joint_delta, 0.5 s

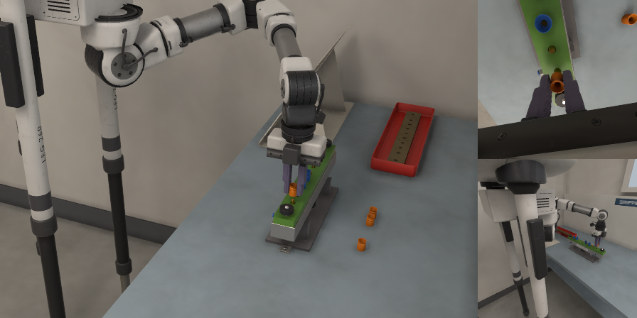R joints -52 104 96 118 81 78 28, 673 -44 138, 1 1 -100, 100 -2 1, 17. Torso joints 685. Base. Camera 921 -1127 797, -29 83 -47, 94 34 3

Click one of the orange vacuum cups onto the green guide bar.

R508483528496526484497483 B500500500
